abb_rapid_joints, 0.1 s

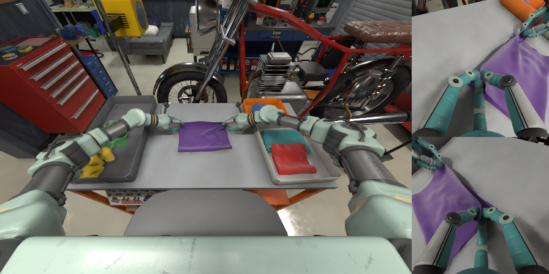R joints 69 36 -95 69 140 -35 85, 636 -111 912, 32 72 -61, 34 -69 -63, 0, tips 0 -9 149, 6 5 147, -3 6 147. L joints 56 38 -72 70 123 -42 93, 641 141 911, 39 -71 -58, -33 -70 63, 0, tips 0 9 148, 6 -5 148, -4 -6 147. Torso joints 460. Base. Head 0 52. Camera 102 0 1488, 61 0 -79, 0 -100 0
T_ROB_R: MoveAbsJ [68.8,36.0,-95.0,69.1,140.4,-34.6,84.6], vmax, fine, tool0;
T_ROB_R: g_MoveTo 0.0;
T_ROB_R: Set_thumb [0.0,-9.3,148.5];
T_ROB_R: Set_index [5.6,5.0,146.7];
T_ROB_R: Set_middle [-2.7,6.1,147.3];
T_ROB_L: MoveAbsJ [56.2,38.4,-72.2,70.3,122.8,-41.7,93.3], vmax, fine, tool0;
T_ROB_L: g_MoveTo 0.0;
T_ROB_L: Set_thumb [0.0,9.0,148.0];
T_ROB_L: Set_index [6.2,-4.7,148.2];
T_ROB_L: Set_middle [-4.1,-5.7,147.2];
Set_torso [459.5];
Set_base [0.0,0.0,0.0];
Set_head [0.0,52.0];

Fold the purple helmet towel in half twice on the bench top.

T_ROB_R: MoveAbsJ [67.7,35.0,-93.2,66.7,140.9,-34.6,83.0], vmax, fine, tool0;
T_ROB_R: g_MoveTo 12.4;
T_ROB_R: Set_thumb [0.0,10.4,137.3];
T_ROB_R: Set_index [-12.3,-7.1,133.9];
T_ROB_R: Set_middle [14.9,-8.8,133.1];
T_ROB_L: MoveAbsJ [56.0,38.6,-72.0,70.3,123.0,-41.8,93.1], vmax, fine, tool0;
T_ROB_L: g_MoveTo 12.0;
T_ROB_L: Set_thumb [0.0,-9.1,138.3];
T_ROB_L: Set_index [-14.5,8.4,133.7];
T_ROB_L: Set_middle [13.6,8.4,133.2];
Set_head [-0.1,52.0];
